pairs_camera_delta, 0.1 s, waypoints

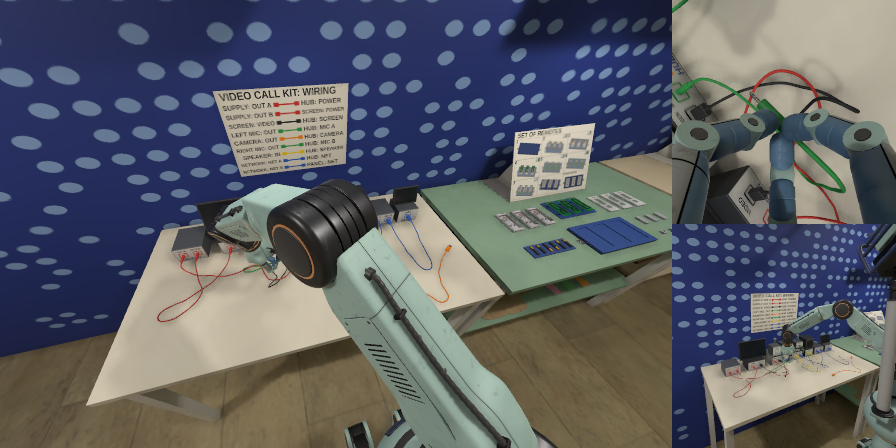R -204 121 744, 18 47 87, -72 66 -21, 4, tips 0 -14 146, 7 3 142, -8 3 142. Base. Head -14 44. Camera 731, 0 -72 -69

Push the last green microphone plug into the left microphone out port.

position x=-1 y=-27 z=+16 rotation rx=+4.0 ry=-14.8 rz=-17.2 grip=-4 thumb thumb_x=+0 thumb_y=+0 thumb_z=+0 index index_x=-7 index_y=-1 index_z=-3 middle middle_x=+7 middle_y=-2 middle_z=-4 | base forward=+0 left=+0 turn_left=+0.0 | head pan=+0.5 tilt=+0.3
